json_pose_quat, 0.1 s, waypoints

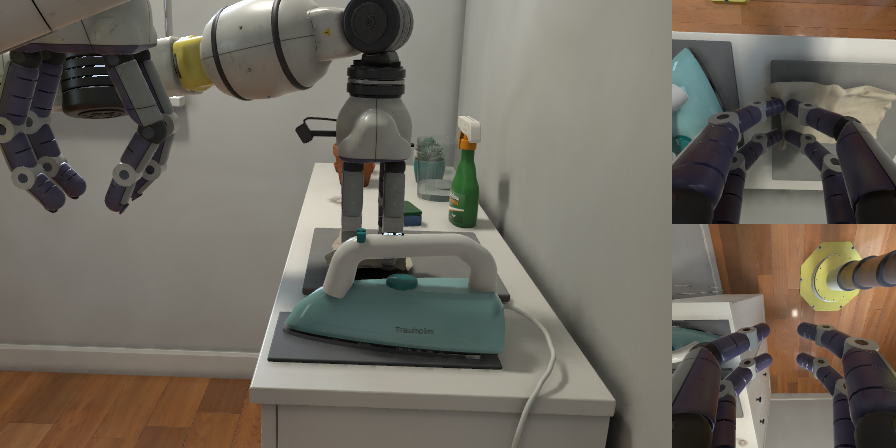R 451 -88 1020, 0 0 -100, -86 51 0, 44, tips 29 -35 235, 29 35 235, -29 35 235, -29 -34 234. L 852 -44 869, 0 0 -100, 50 87 0, 0, tips 30 14 234, 29 -11 233, -29 -13 234, -29 13 233. Camera 331 -857 1201, 47 83 -29, 87 -49 2
{"right": {"position": [0.451, -0.088, 1.020], "rotation": [0.001, -0.494, 0.869, 0.000], "gripper": 0.044, "thumb": [0.029, -0.035, 0.235], "index": [0.029, 0.035, 0.235], "middle": [-0.029, 0.035, 0.235], "ring": [-0.029, -0.034, 0.234]}, "left": {"position": [0.852, -0.044, 0.869], "rotation": [0.002, -0.257, -0.966, 0.001], "gripper": 0.000, "thumb": [0.030, 0.014, 0.234], "index": [0.029, -0.011, 0.233], "middle": [-0.029, -0.013, 0.234], "ring": [-0.029, 0.013, 0.233]}}

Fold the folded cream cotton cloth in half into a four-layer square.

{"right": {"position": [0.451, -0.088, 1.019], "index": [0.029, 0.034, 0.235], "ring": [-0.029, -0.035, 0.235]}, "left": {"position": [0.857, -0.037, 0.881], "rotation": [0.001, -0.255, -0.967, -0.002], "thumb": [0.030, 0.009, 0.232], "index": [0.029, -0.005, 0.231], "middle": [-0.029, -0.007, 0.231], "ring": [-0.029, 0.007, 0.231]}}
